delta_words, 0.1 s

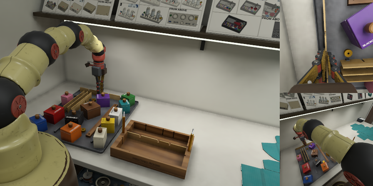R -221 642 1276, 0 100 0, -33 0 -94, 3. Base. Camera 1545, 3 45 89, 100 -6 0

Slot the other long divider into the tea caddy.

R left 1 up 35 near 1 tipaway 3 tipright 1 close 3 B500500500
